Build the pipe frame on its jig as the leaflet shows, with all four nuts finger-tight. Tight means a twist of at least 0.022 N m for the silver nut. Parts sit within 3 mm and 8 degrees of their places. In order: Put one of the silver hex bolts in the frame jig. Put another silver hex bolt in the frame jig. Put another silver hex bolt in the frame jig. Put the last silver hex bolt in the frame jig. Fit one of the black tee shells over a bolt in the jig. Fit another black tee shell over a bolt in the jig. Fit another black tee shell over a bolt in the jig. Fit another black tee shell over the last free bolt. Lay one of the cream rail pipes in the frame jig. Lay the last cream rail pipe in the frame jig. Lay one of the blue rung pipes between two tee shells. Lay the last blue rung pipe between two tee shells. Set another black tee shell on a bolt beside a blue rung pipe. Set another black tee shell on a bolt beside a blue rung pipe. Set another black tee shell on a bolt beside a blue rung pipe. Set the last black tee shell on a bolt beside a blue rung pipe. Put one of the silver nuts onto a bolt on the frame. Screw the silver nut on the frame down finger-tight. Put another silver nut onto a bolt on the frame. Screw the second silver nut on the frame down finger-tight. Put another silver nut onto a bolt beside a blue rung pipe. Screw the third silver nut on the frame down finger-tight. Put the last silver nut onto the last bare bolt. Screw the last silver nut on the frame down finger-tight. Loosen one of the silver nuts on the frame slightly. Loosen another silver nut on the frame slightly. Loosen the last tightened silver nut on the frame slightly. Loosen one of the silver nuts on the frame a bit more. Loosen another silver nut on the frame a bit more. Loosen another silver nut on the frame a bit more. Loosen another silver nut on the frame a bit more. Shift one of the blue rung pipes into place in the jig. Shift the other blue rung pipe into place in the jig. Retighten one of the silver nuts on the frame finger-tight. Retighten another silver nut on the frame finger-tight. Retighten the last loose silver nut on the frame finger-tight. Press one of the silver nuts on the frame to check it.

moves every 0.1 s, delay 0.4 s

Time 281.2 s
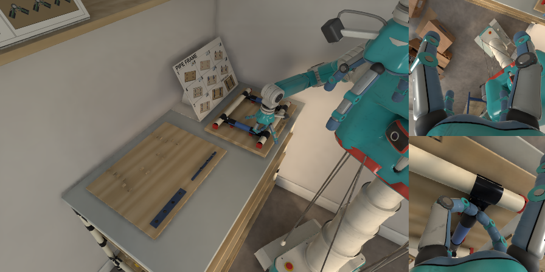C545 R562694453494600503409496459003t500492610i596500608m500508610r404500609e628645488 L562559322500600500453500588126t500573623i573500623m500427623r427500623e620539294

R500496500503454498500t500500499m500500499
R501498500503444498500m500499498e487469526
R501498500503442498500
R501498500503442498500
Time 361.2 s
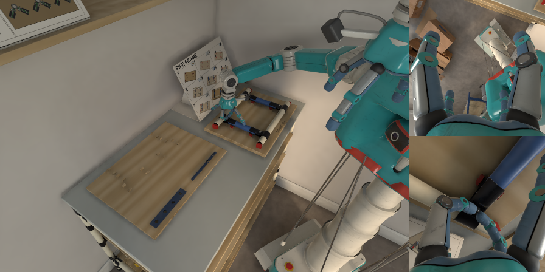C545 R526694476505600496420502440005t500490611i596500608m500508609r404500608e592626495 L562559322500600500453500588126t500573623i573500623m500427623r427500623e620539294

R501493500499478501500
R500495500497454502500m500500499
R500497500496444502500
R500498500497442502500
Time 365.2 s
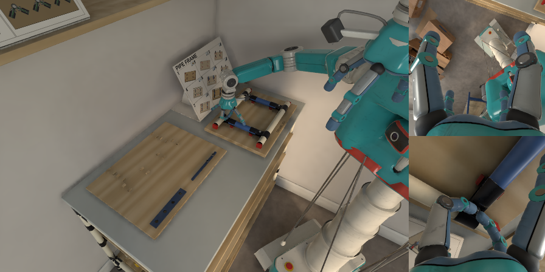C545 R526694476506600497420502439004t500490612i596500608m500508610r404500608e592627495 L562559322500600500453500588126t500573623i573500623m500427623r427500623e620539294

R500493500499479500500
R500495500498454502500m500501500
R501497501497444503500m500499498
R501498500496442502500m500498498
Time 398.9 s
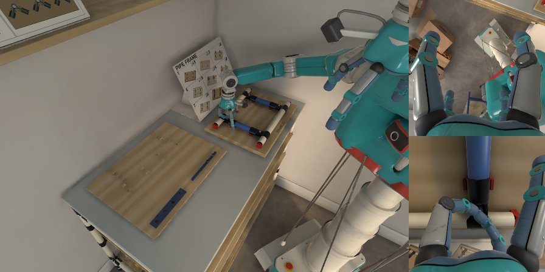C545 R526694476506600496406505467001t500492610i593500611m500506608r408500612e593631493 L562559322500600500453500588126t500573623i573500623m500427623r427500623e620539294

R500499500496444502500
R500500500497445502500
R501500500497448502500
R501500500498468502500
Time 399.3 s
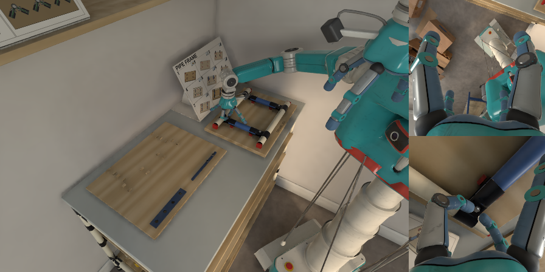C545 R526693476506600496462499407015t500485611i596500609m500514611r404500609e592625495 L562559322500600500453500588126t500573623i573500623m500427623r427500623e620539294

R501499500499489501500
hold
hold
R500499501501513499500
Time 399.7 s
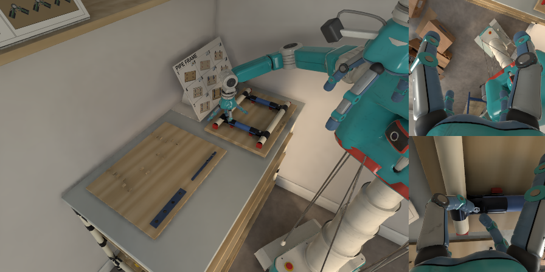C545 R526694476506600496530495405016t500485611i596500609m500514611r404500609e591622496 L562559322500600500453500588126t500573623i573500623m500427623r427500623e620539294

R500499501502524499500
R500498500501518500500
hold
hold
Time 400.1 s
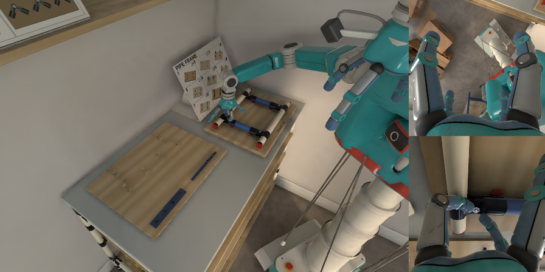C545 R526694476506600496524495403016t500485611i596500609m500514611r404500609e591622496 L562559322500600500453500588126t500573623i573500623m500427623r427500623e620539294

R501500500t500504500m500496500
R501501501t500505500m500495500
R500500501500501500500
R500500500500502499500t500504500m500496500
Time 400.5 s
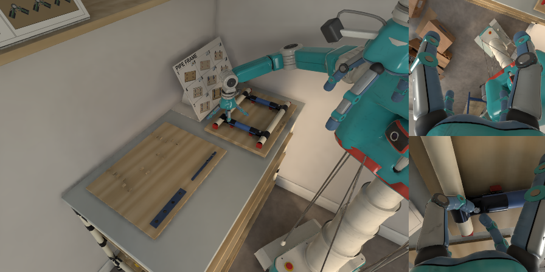C545 R526694476506600496509496400016t500485611i596500609m500514611r404500609e591623496 L562559322500600500453500588126t500573623i573500623m500427623r427500623e620539294

R501500500500502500500t500504501m500496501
R501499500500504500500t500502500m500501500
R501499500501517499500t500503497i499500500m500494496r501500501
R500500500502530499500i498500502m500494495r502500502
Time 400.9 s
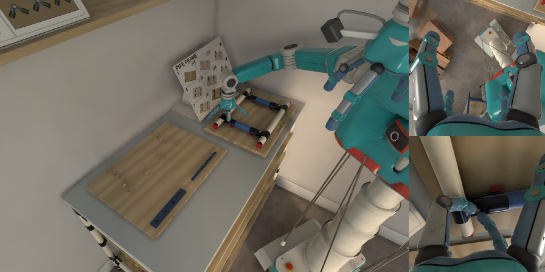C545 R526695476506600496507496400006t500490611i596500609m500510611r404500609e591624495 L562559322500600500453500588126t500573623i573500623m500427623r427500623e620539294

R500499500502534499500t500504497i496500503m500492495r503500502
R500499500502532499500i496500504r503500502
R500499500501520499500t500505497i496500503m500491495r502500502
Ri496500503r505500504
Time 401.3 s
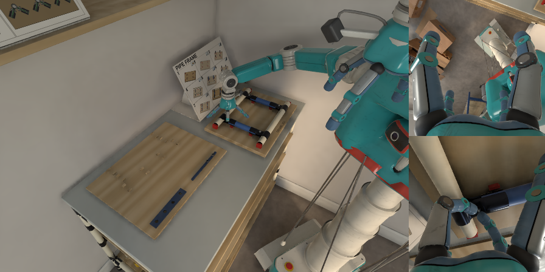C545 R526695476506600496482497402005t500491611i595500610m500510611r404500609e591625495 L562559322500600500453500588126t500573623i573500623m500427623r427500623e620539294

Rt500506496m500490494
Rt500507495i496500502m500489493r503500503
Rt500506496i498500502m500492494
R501499501500500500500t500502499i501500500m500497498r499500499
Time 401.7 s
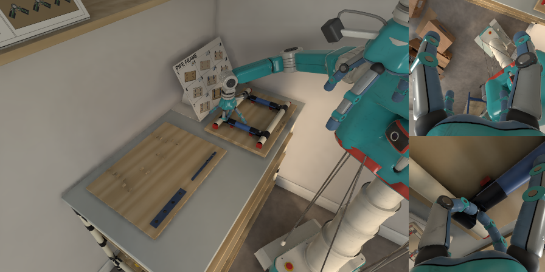C545 R526695476506600496453499412005t500491611i590500614m500509611r408500612e592626495 L562559322500600500453500588126t500573623i573500623m500427623r427500623e620539294

R500498501t500499500i502500499m500501500r499500499
R500497500t500497500i501500499m500502500r497500497
Rt500496500i502500498m500504500r496500497
Rt500496500i503500497m500505500
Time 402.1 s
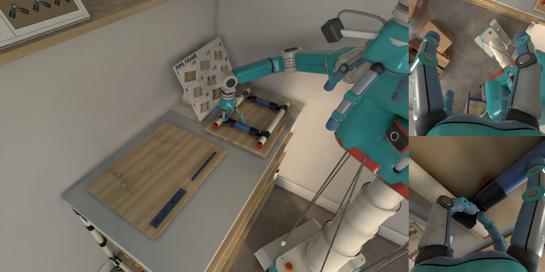C545 R526695476506600496453499412005t500491611i589500615m500509611r412500615e592626495 L562559322500600500453500588126t500573623i573500623m500427623r427500623e620539294

Ri507500494
Rm500502500r497500497
Ri506500496r497500497
R501498501500496500500r497500497
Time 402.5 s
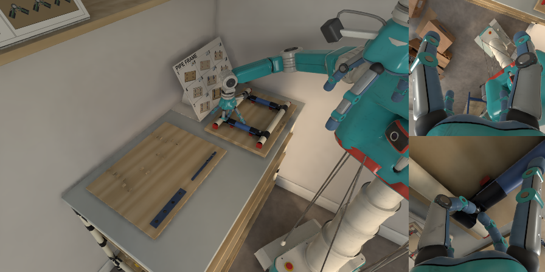C545 R526694476506600496453499412012t500487611i588500616m500512611r411500614e592626495 L562559322500600500453500588126t500573623i573500623m500427623r427500623e620539294

R501498500499478501500
R500498500498458502500i504500496
R500498500497448502500
R501498500497451502500
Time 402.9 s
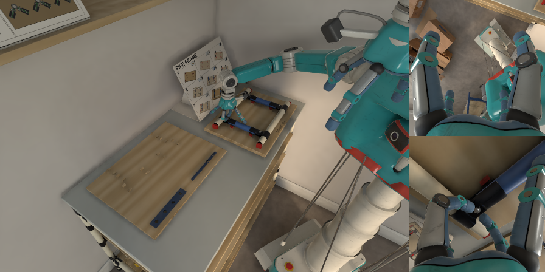C545 R526694476506600496455499411015t500486611i592500612m500514611r410500614e592626495 L562559322500600500453500588126t500573623i573500623m500427623r427500623e620539294

R501499500498470501500
R500499500499489500500
hold
hold
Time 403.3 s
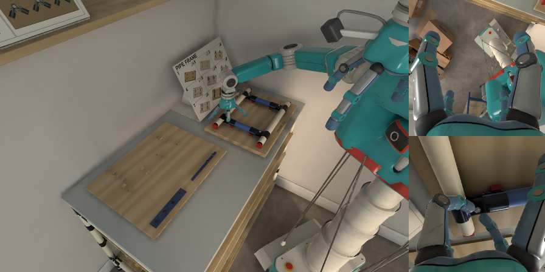C545 R526694476506600497523495403015t500486611i595500609m500514611r410500614e591622496 L562559322500600500453500588126t500573623i573500623m500427623r427500623e620539294

R501499500t500504500m500496500r494500495
R501500500t500505500
R501501500500502500500t500505500m500495500
R501500501500504500500t500505500m500496501r497500497
R501500501500505500500t500500499m500496501
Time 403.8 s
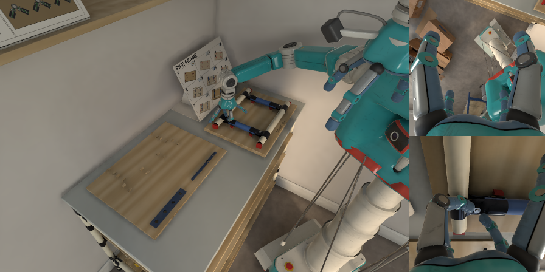C545 R526694476506600496532494405014t500486611i596500608m500514611r410500614e590622496 L562559322500600500453500588126t500573623i573500623m500427623r427500623e620539294

R501500500501507500500t500499499m500496501
R501500500501519499500t500504497m500497498
R501500500502533499500t500511492i498500502m500489491r500500499e503509498
R500500501502539499500t500517487i496500503m500482483r502500502
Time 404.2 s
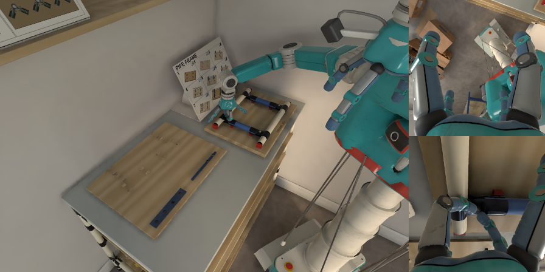C545 R526695476506600496529495404004t500491612i596500608m500508611r405500610e590622496 L562559322500600500453500588126t500573623i573500623m500427623r427500623e620539294

R500500500502540498500t500518485i495500504m500479479r504500503
R500500500502540498500i495500504r504500503
R499500500502540499500i495500504r504500503
R499500500503540499500i495500504r505500504
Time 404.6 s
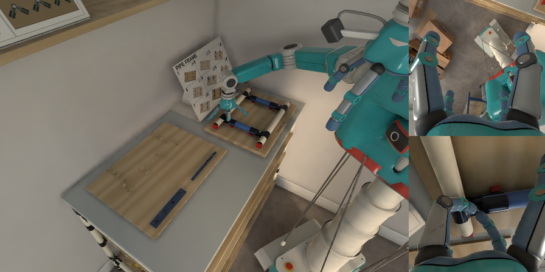C545 R526695476506600496494497400003t500491611i595500609m500507610r408500612e592625495 L562559322500600500453500588126t500573623i573500623m500427623r427500623e620539294

R499500501503540499500i494500504
R499500501502540498500i494500504r502500502
R499500501502537498500i494500503
R499500501501523499500i494500503
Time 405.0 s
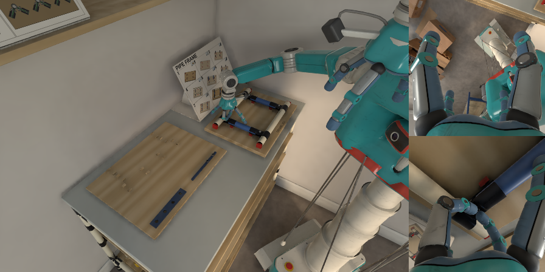C545 R526695476506600496438501421003t500492612i589500614m500508610r412500615e593628494 L562559322500600500453500588126t500573623i573500623m500427623r427500623e620539294

R500500501500509500500i494500503r501500500
hold
Rt500517484i497500502r503500502
Rt500514488m500483485
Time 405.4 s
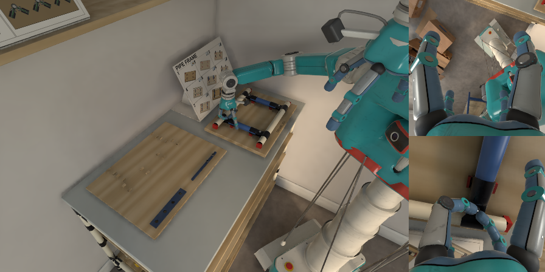C545 R526695476506600497407505464003t500491612i582500618m500508610r416500618e593631493 L562559322500600500453500588126t500573623i573500623m500427623r427500623e620539294

R500499500t500505497i501500500m500493496r501500500
R500497500500497501500t500499500i502500499m500501500r499500499
R500496500499478501500t500498500m500502500
R500495500498459502500t500496500m500504500
R501496500497451502500t500494499i502500498m500506500r497500499
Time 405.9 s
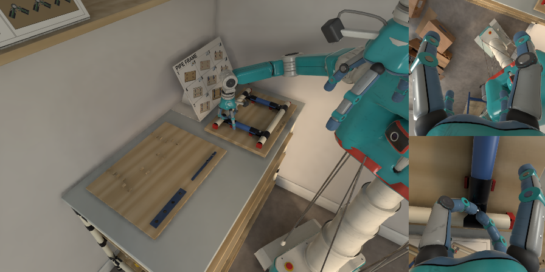C545 R526695476506600496406505467003t500491612i578500621m500508610r418500619e593631493 L562559322500600500453500588126t500573623i573500623m500427623r427500623e620539294

R501498500497449502500t500496499i509500494r493500495
R500498501497449502500i513500492m500503501r491500493
R500499501497449502500i512500493m500502501r492500494
R500500500497449502500r493500494
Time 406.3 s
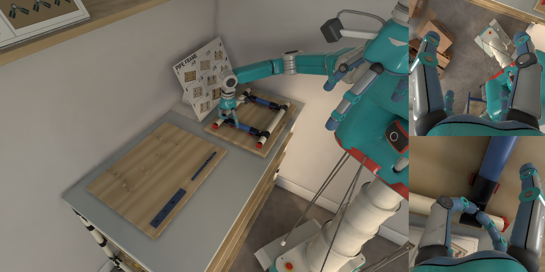C545 R526694476506600497427502431008t500489612i579500620m500510610r417500618e592627495 L562559322500600500453500588126t500573623i573500623m500427623r427500623e620539294

R501501500497453502500i505500496r495500496
R501500500498471501500
R500499501500490500500
hold
